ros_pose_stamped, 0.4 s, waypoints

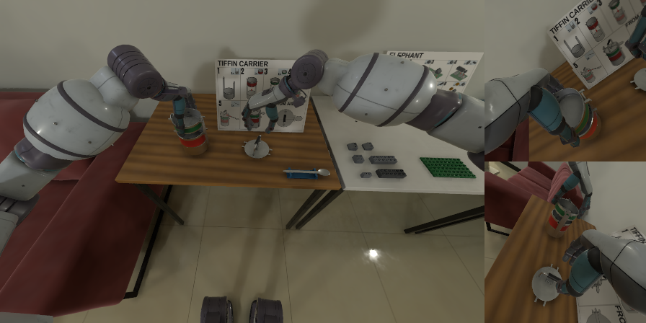R 702 -37 134, 0 0 -100, 32 95 0, 51, tips 21 23 153, 30 94 154, 6 94 154. L 707 238 158, 0 2 -100, -100 7 0, 108, tips 21 8 153, 29 -123 155, 6 -117 155. Base. Head 3 54. Camera 226 4 560, 59 3 -81, 5 -100 0
right_pose: {position: {x: 0.7024, y: -0.0371, z: 0.1343}, orientation: {x: -0.162, y: -0.987, z: 0.001, w: 0.002}}
right_gripper: {position: 0.0507}
right_thumb: {thumb_x: 0.0213, thumb_y: 0.0226, thumb_z: 0.1530}
right_index: {index_x: 0.0301, index_y: 0.0938, index_z: 0.1543}
right_middle: {middle_x: 0.0058, middle_y: 0.0936, middle_z: 0.1541}
left_pose: {position: {x: 0.7074, y: 0.2378, z: 0.1581}, orientation: {x: -0.682, y: 0.731, z: 0.006, w: 0.006}}
left_gripper: {position: 0.1081}
left_thumb: {thumb_x: 0.0208, thumb_y: 0.0084, thumb_z: 0.1532}
left_index: {index_x: 0.0294, index_y: -0.1229, index_z: 0.1555}
left_middle: {middle_x: 0.0055, middle_y: -0.1173, middle_z: 0.1546}
base: {forward: 0.0000, left: 0.0000, turn_left: 0.000}
head: {pan: 0.051, tilt: 0.942}

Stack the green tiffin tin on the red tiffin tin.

right_gripper: {position: 0.0511}
right_thumb: {thumb_x: 0.0215, thumb_y: 0.0217, thumb_z: 0.1528}
right_index: {index_x: 0.0298, index_y: 0.0939, index_z: 0.1540}
right_middle: {middle_x: 0.0058, middle_y: 0.0937, middle_z: 0.1540}
left_pose: {position: {x: 0.7076, y: 0.2379, z: 0.1433}, orientation: {x: -0.682, y: 0.731, z: 0.006, w: 0.007}}
left_gripper: {position: 0.0934}
left_thumb: {thumb_x: 0.0204, thumb_y: -0.0085, thumb_z: 0.1561}
left_index: {index_x: 0.0290, index_y: -0.1139, index_z: 0.1574}
left_middle: {middle_x: 0.0057, middle_y: -0.1083, middle_z: 0.1545}
base: {forward: 0.0001, left: 0.0000, turn_left: 0.000}
